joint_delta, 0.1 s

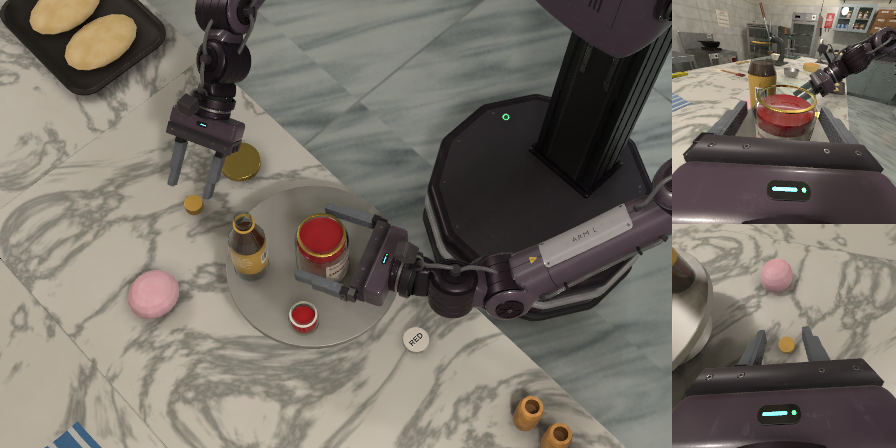R joints 61 40 -51 68 -48 -17 -112, 754 -232 71, 68 30 -67, 41 -91 0, 51. L joints 92 31 -126 68 34 27 -76, 704 19 163, 41 -91 -9, -91 -41 0, 104. Torso joints 685. Camera 1130 521 1579, -30 -32 -90, -73 69 -1

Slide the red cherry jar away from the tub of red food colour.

R500500500500501500500500 L499498501496500502501460
